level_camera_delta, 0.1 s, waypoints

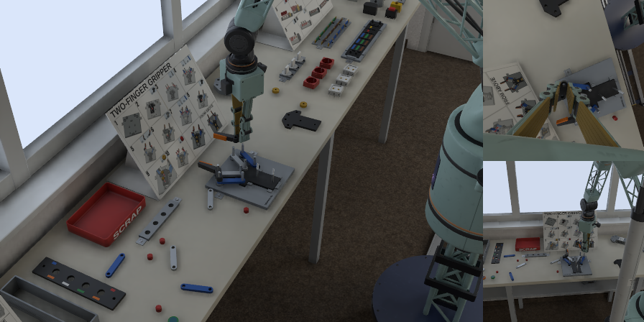R 5 1208 1558, 1 100 2, 51 2 -86, 18. Base. Camera 2105, 0 65 76, 100 0 0

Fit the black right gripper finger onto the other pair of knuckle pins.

R494500484497508501482 B500500500
